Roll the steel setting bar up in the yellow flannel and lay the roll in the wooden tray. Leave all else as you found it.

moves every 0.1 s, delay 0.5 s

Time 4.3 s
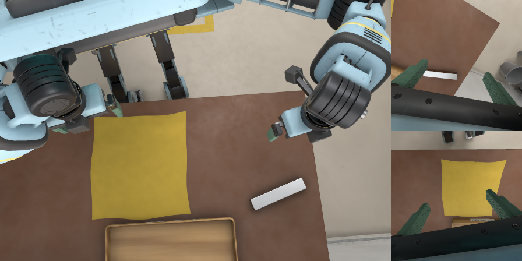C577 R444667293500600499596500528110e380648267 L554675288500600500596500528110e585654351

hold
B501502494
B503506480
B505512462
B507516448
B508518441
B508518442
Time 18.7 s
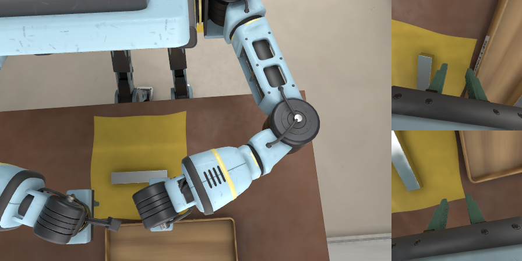C577 R438709243499600501503501400034e371656280 L482709247499600501503501400036e548661287

L500500500500500500500
hold
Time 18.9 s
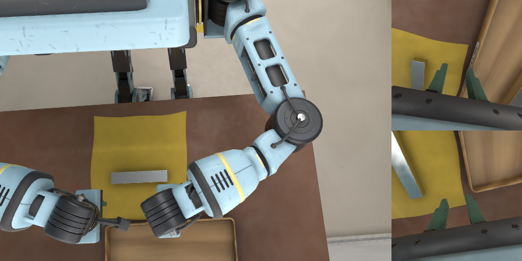C577 R440709243499600501503501400034e372656280 L484709245499600500503500400036e549661287

hold
hold
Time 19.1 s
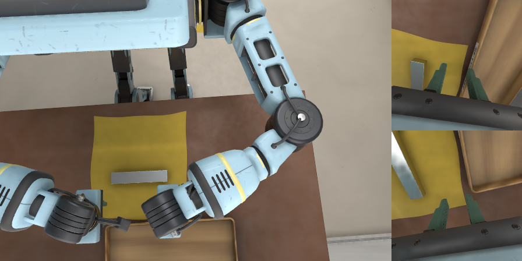C577 R440709243499600500503500400034e372656280 L484709245499600501503501400039e548661287

R500508503 L499508501
R499515506e495503501 L498517503
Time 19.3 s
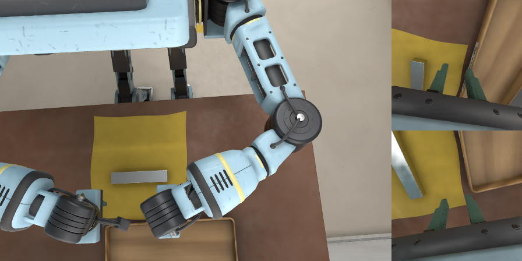C577 R440709243499600500503500400034e372656280 L484709245500600501503501400034e548661287

R499521506500499499500 L498523503e500508499
R499521503 L498524501
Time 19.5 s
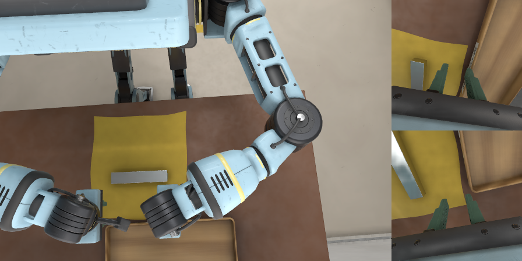C577 R440709243499600500503500400034e372656280 L484709245500600501503501400034e548661287

R499519502500500500500 L498519500499500500500
R500513501 L499514501
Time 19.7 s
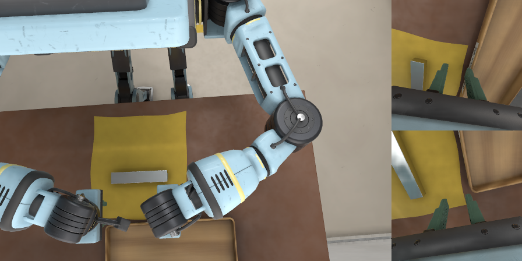C577 R440710244499600500503500400034e372656280 L484710246500600500503500400034e548661287

R501507500 L500507501
hold
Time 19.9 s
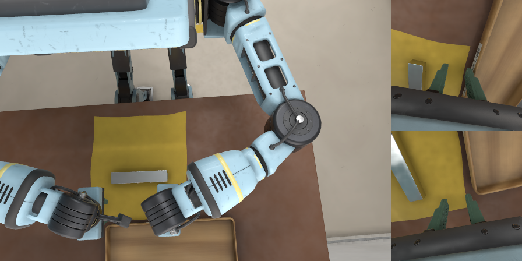C577 R440715245500600500504500400034e371658280 L483715246500600501503501400034e549663287

hold
R501503500500500500490 L501504500500500500490
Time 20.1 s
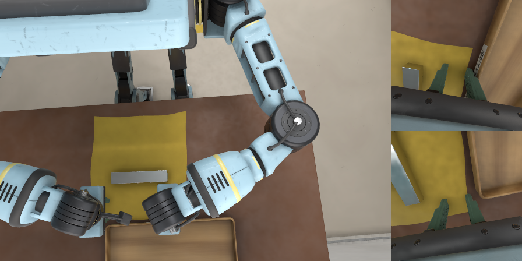C577 R439719245500600500504500400034e370660280 L483720246500600500503500400034e549665287

R501503500500500500490 L501504500500500500490
R500503500500500500490 L501504500500500500490
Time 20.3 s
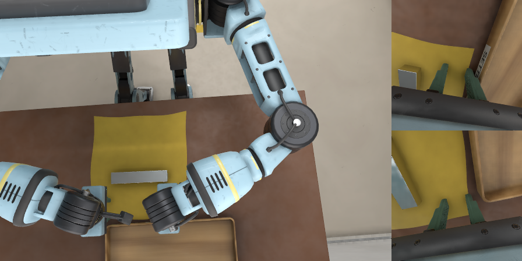C577 R439720245500600500504500400034e370661280 L483721247500600500503500400034e549666287

R500503500500500500490 L500504499500500499490
R500503500500500500490 L501504499500500499490
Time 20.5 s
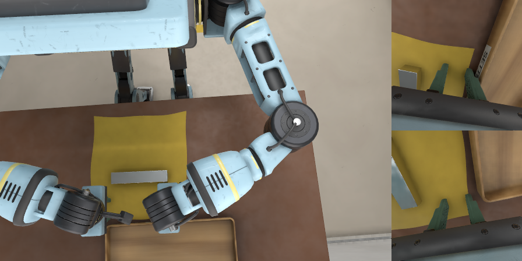C577 R439720245500600500504500400034e370661280 L483721247500600500503500400034e549666287

R500503499501500500493 L501504499500500500493
R500503499501500500493 L501504499500500500494
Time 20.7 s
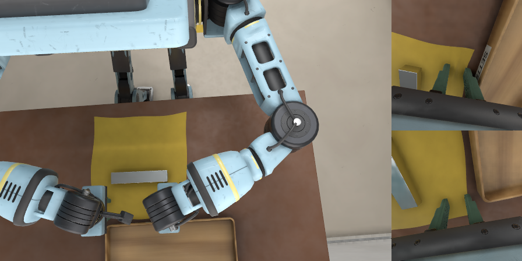C577 R439720246500600500504500400025e371661280 L483721247500600500503500400024e549666287

hold
hold
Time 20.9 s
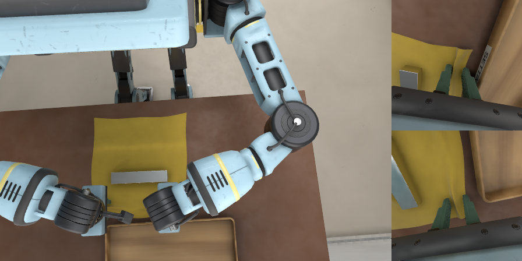C577 R440720246500600500504500400015e370661280 L483721247500600500503500400015e549666287

hold
hold
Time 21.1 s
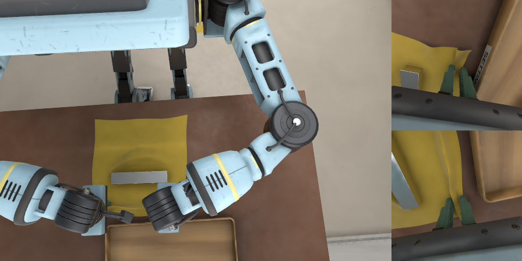C577 R439720246500600500504500400008e371661280 L483721247500600500503500400007e549666287

L501505499501500500490
hold
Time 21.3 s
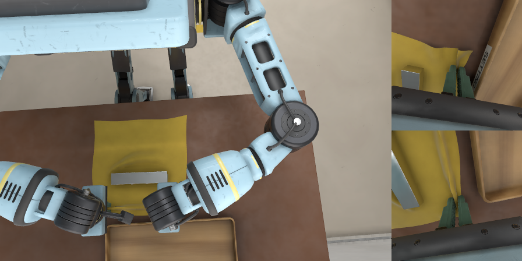C577 R439720246500600500504500400008e371661280 L483721247500600500503500400005e549666287

R500503499500500500500
hold
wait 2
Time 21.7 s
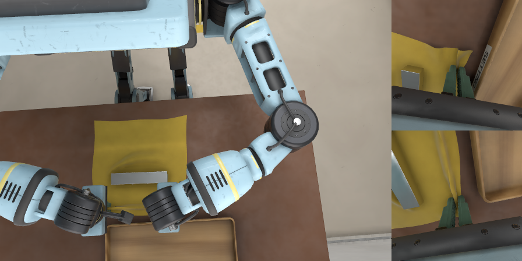C577 R439720246500600500504500400008e371661280 L483720247500600500503500400003e549666287

hold
hold
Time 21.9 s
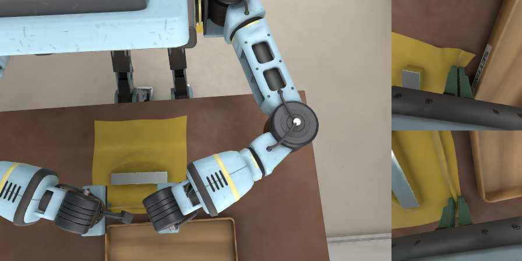C577 R440720246500600500504500400008e371661280 L483721247499600500503500400002e549666287

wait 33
R500492503 L502494502
R500480508 L502484507
R499471516 L500474515
R496470523 L499471523e507484504
R496474529 L499474528e510483506
R497482533 L499482532
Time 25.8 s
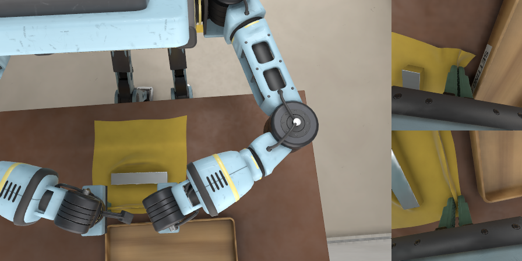C577 R440720246500600500504500400008e370660280 L483721247500600500503500400002e549666287

R497494535 L499492535
R498506536 L498502536
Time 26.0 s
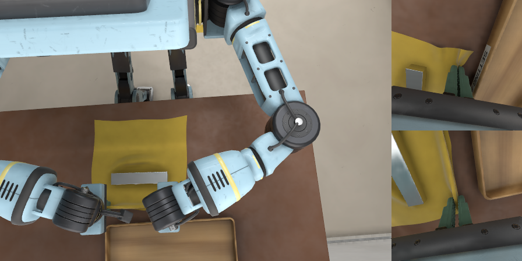C577 R440715248500600500504500400008e369657281 L483716249500600500503500400002e550663287

R499516530e494502502 L498514531
R500523522 L500523523
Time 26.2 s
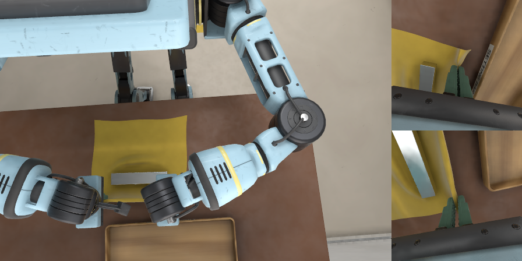C577 R439708254500600500504500400008e366654282 L483710254500600500503500400002e552660289

R500523512 L501525513e503509501
R500519505 L501520505500500500500
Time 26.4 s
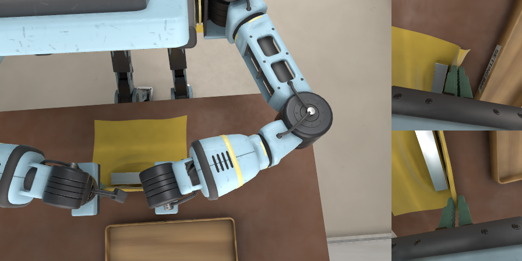C577 R439705261500600499504499400008e364652283 L482707261500600500503500400002e555658290

R499512502 L500512501
hold
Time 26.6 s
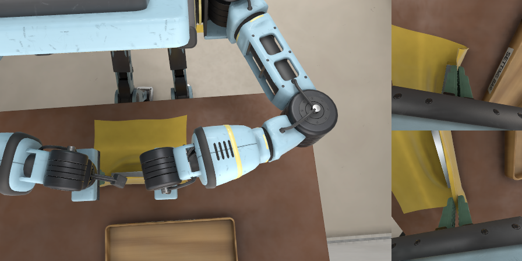C577 R438707268500600500504500400008e362653284 L482708269500600500503500400002e556660291

R500501499500500500495 L500505499
hold
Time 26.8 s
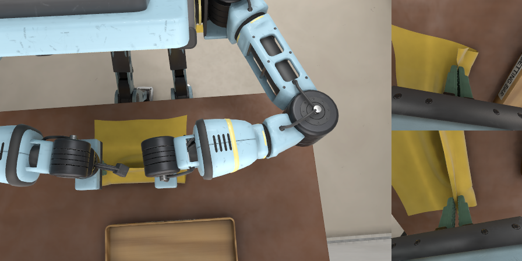C577 R438713272500600500503500400008e362655284 L482713273500600500503500400002e557662291

hold
hold
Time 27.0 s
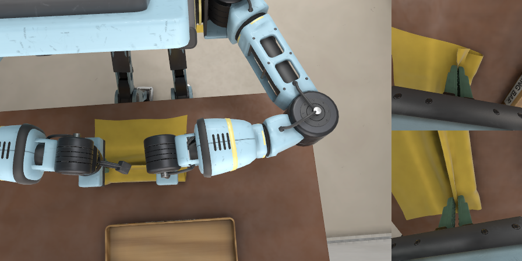C577 R438716273500600500503500400006e362656283 L482716274500600500503500400002e558663291

hold
R500500500500500500515 L500503500500500500515
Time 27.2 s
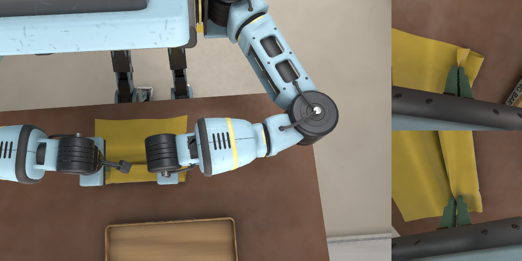C577 R438717273500600500504500400005e362656283 L482717274500600500503500400002e558663291

hold
hold
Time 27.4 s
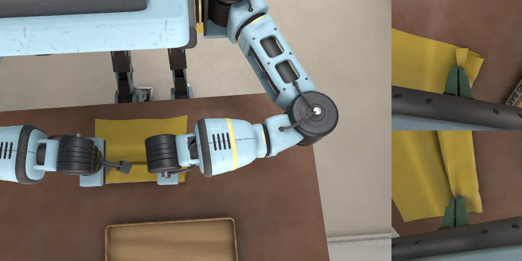C577 R438717273500600500503500400002e362656283 L482717274500600500503500400002e558663291

hold
R499494502 L499492502
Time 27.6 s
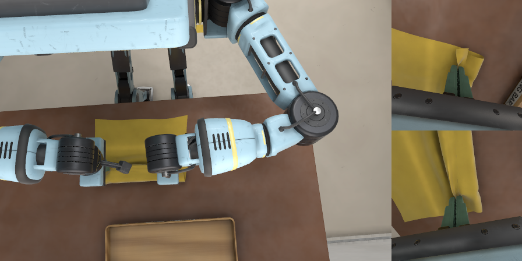C577 R438716273500600500503500400002e362656283 L482717274500600500503500400002e558663291

R499482507 L499480506
R499478518500500500507 L499477517500500500507
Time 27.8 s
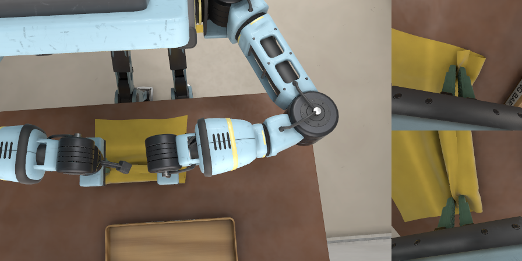C577 R438717273500600500503500400017e362656283 L483718274500600500503500400017e558663291

R499484531 L499485532
R499495541500500500513 L498495543500500500513
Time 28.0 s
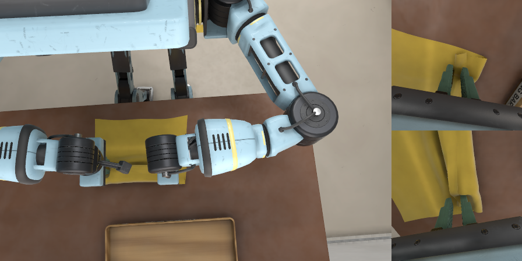C577 R438716273500600500503500400017e362656283 L482718274500600500503500400017e558663291

R499502545 L498502548e500497501
R498505543501500500504 L499505546501500500504e498497500
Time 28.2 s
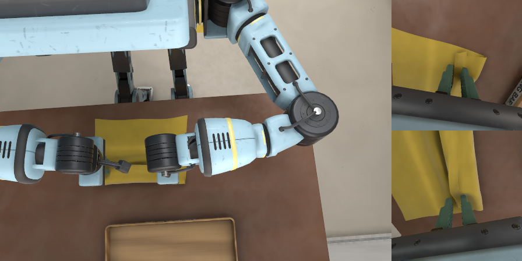C577 R438713274500600500503500400017e361654284 L482714275500600500503500400017e558661291

R498504536e504495499 L499504538e497497498
R498503524 L500503525
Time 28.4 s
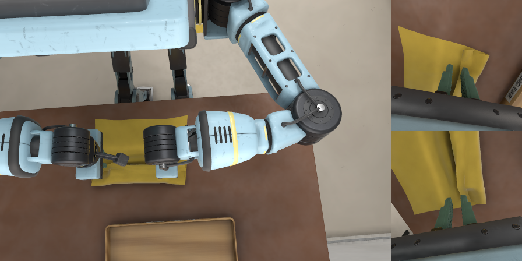C577 R438709281500600500503500400024e361652285 L482710281500600500503500400024e558660292

R499501511 L500501511
hold
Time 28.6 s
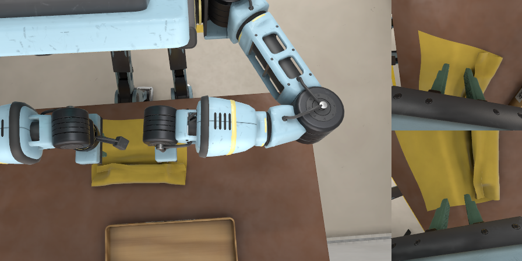C577 R438710290500600499503499400030e361651285 L482710292500600499503499400030e559659292

hold
hold
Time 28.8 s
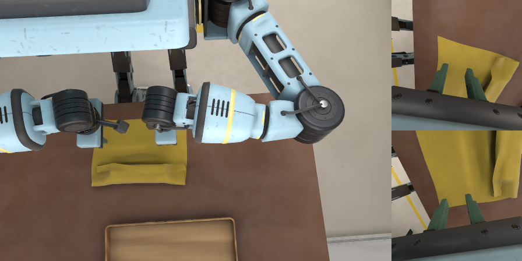C577 R437711299500600500503500400034e362651285 L482711300500600500503500400034e558658292

R499506505 L499507502
R499512510 L498515504
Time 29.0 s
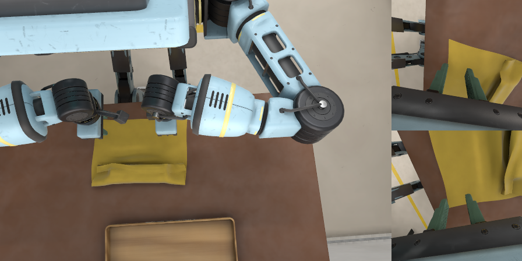C577 R437711301500600500503500400034e362650285 L482712303500600500503500400034e558658292

R499517512500500501500 L498518504
R500518511 L499518503
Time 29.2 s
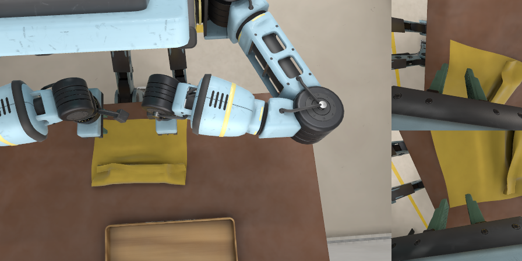C577 R437711301500600500503500400034e362650285 L482712303500600500503500400034e558658292

R500516507 L500515502
R500513502 L500510501
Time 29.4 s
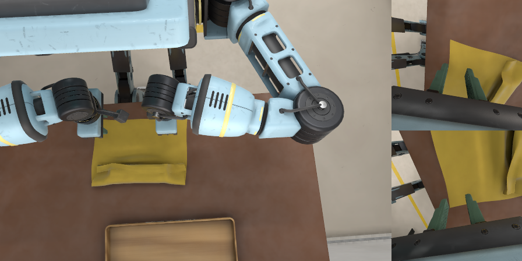C577 R437712302500600500503500400034e362651284 L482713303500600500503500400034e558659292

R499508500 L499505500
hold
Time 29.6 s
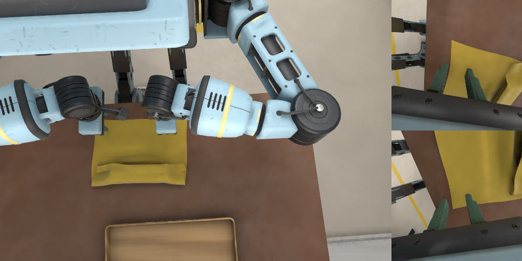C577 R437715305499600500503500400034e363652284 L481717304500600500503500400034e557661291

R500502500 L500502500
R500502500501500500466 L500502500501501500466
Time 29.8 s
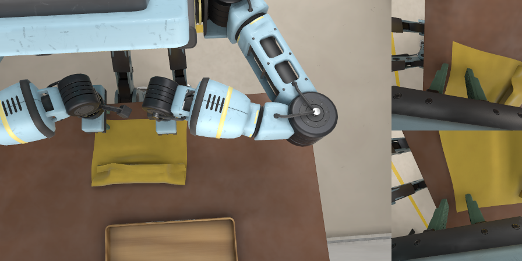C577 R437719306499600500503500400034e365655283 L481720305500600500503500400034e557664291

hold
hold
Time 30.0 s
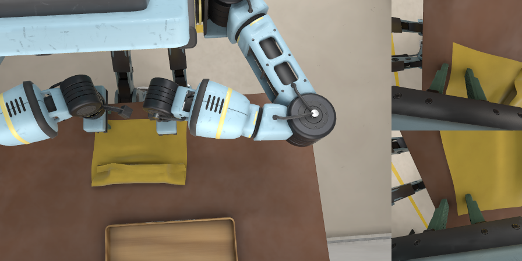C577 R437720306499600500503500400034e365656282 L481721305500600500503500400034e557664291

hold
hold
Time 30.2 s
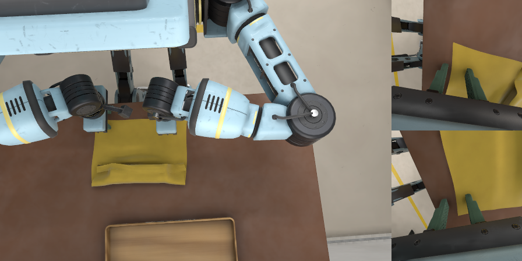C577 R437720306499600500503500400034e365656282 L481721305500600500503500400034e557664290

hold
hold
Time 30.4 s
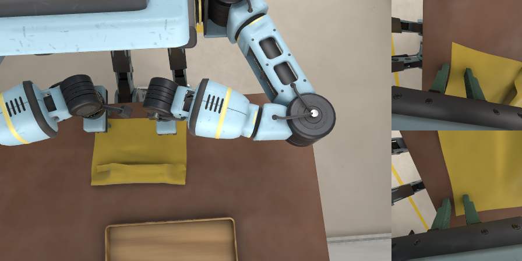C577 R437720306500600500503500400011e364656282 L481721304500600500502500400017e557664290

hold
R500488496 L501489498
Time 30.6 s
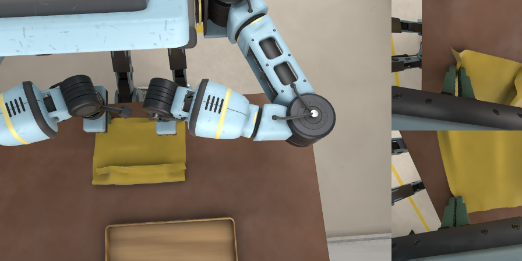C577 R437720306500600500503500400002e364656282 L481721304500600500502500400006e557664290

R500474490e494483505 L501476493
R501465480e492479507 L501467482
R502465470e495483507 L500466472
R503469460e496489505 L500471461
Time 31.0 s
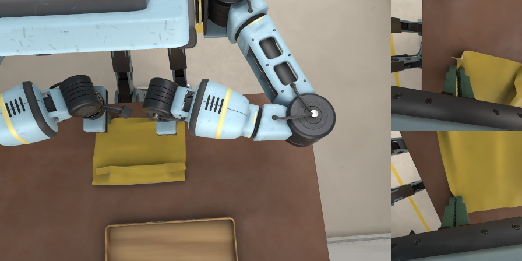C577 R437720306500600500503500400002e364656283 L481721304500600500502500400006e557664290

R504475454e500494502 L501478453
R504483449e503496500 L502486449
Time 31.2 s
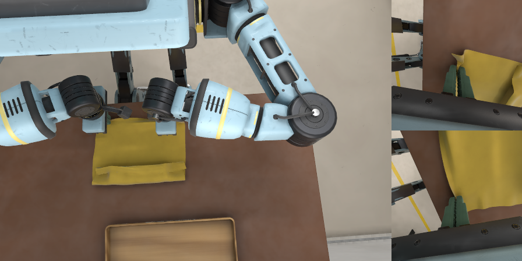C577 R437715304499600500503500400002e363652284 L481716303500600500502500400002e557661291

R504490445499500500500 L502491448
R503498445 L503497447
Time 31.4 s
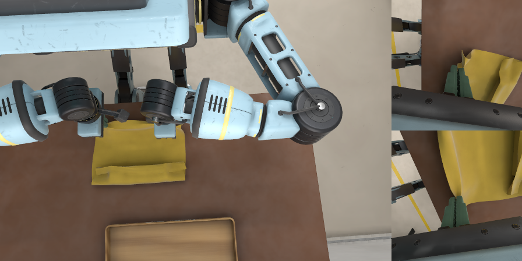C577 R437707298499600501503501400002e362649285 L481709297500600501502501400002e558658292

R502506447 L503503446e489501494
R501513448 L503512447
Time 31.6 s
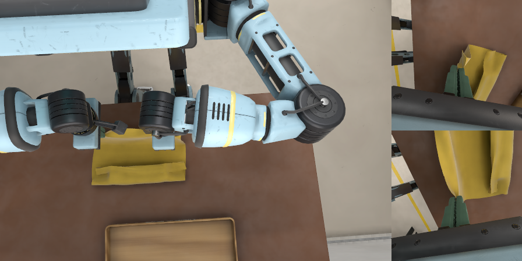C577 R438702288499600501503501400002e361647286 L481703287500600501502501400002e558656292

R501519450 L502518450
R502528458 L501527459
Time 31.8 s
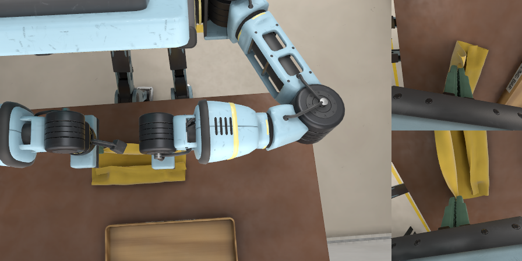C577 R439699277499600501503501400002e362647285 L481701276500600501502501400002e556656291

R502534467 L500533469
R502531477 L501530479
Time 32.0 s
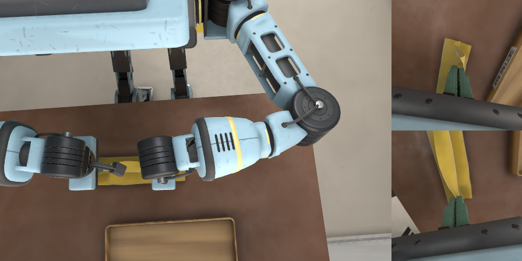C577 R439700265499600501503501400002e365649284 L482702265500600502502502400002e554656290

R500523485 L502522486
R500513493 L502512493
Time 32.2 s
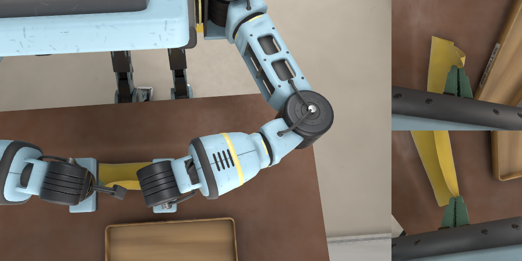C577 R439703254499600501503501400002e367652282 L482705254500600502502502400002e551658288

hold
L500501500
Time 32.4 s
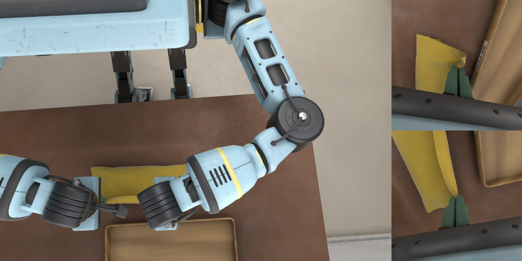C577 R439710247499600501503501400002e370656280 L482712247500600502502502400002e548662287

hold
hold
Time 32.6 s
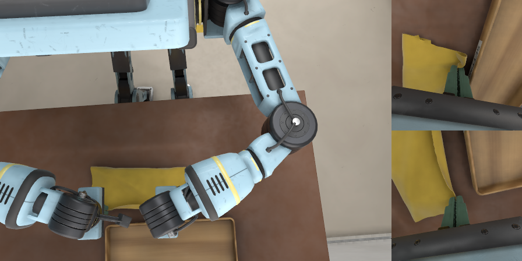C577 R439716243499600501503501400002e372659280 L483717244500600501502501400002e547665286

hold
R499500500500500500515 L500500500500499499515
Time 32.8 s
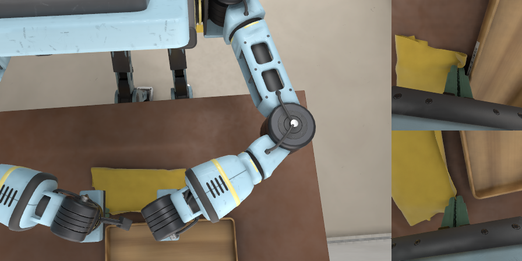C577 R439717243499600500503500400002e372660280 L483718243500600501502501400002e547665286

hold
L500500500499500500500
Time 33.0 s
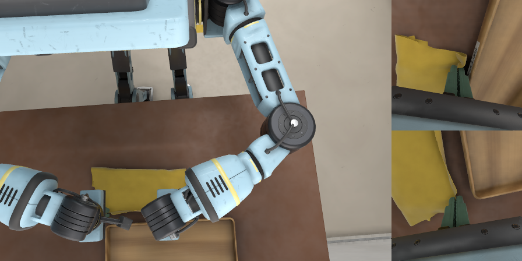C577 R439717243499600500503500400002e372660280 L483718243500600501502501400002e547666286

hold
R499493501 L500493500e500494500
